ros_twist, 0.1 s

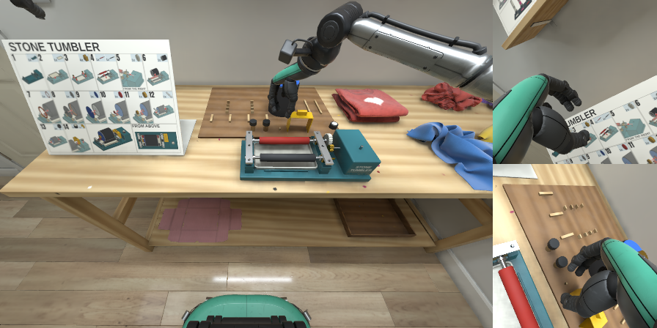R 634 -103 110, -8 -6 -100, 83 55 -10, 34, tips 15 22 125, 23 71 126, 7 71 125, -10 40 66, -21 39 60. L 574 336 352, 48 9 -87, -86 -15 -49, 38, tips 15 -20 125, 24 -73 125, 6 -73 125, -10 -40 66, -21 -39 59. Base. Head 0 34. Camera 200 0 375, 65 0 -76, 0 -100 0

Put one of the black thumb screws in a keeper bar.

right_twist: {linear: {x: 0.076, y: 0.076, z: 0.001}, angular: {x: 0.11, y: -0.20, z: -0.67}}
right_gripper: {position: 0.035}
right_thumb: {thumb_x: 0.000, thumb_y: 0.000, thumb_z: 0.000}
right_index: {index_x: 0.000, index_y: 0.000, index_z: 0.000}
right_middle: {middle_x: 0.000, middle_y: 0.000, middle_z: 0.000}
right_ring: {ring_x: 0.000, ring_y: 0.000, ring_z: 0.000}
right_little: {little_x: 0.000, little_y: 0.000, little_z: 0.000}
left_twist: {linear: {x: 0.000, y: 0.000, z: 0.000}, angular: {x: 0.00, y: 0.00, z: 0.00}}
left_gripper: {position: 0.038}
left_thumb: {thumb_x: 0.000, thumb_y: 0.000, thumb_z: 0.000}
left_index: {index_x: 0.000, index_y: 0.000, index_z: 0.000}
left_middle: {middle_x: 0.000, middle_y: 0.000, middle_z: 0.000}
left_ring: {ring_x: 0.000, ring_y: 0.000, ring_z: 0.000}
left_little: {little_x: 0.000, little_y: 0.000, little_z: 0.000}
cmd_vel: {linear: {x: 0.000, y: 0.000}, angular: {z: 0.00}}
head: {pan: 0.00, tilt: 0.00}
